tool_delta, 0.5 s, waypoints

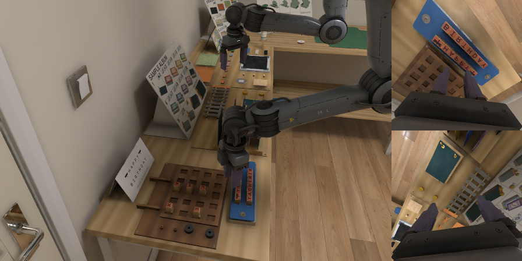R 150 526 1220, 0 100 0, -84 0 -55, 94. L 98 660 669, 0 100 1, 39 1 -92, 36. Base. Camera 735, -1 58 81, 100 2 0

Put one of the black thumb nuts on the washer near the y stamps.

R500500500 L437555499499500437500 B500500500
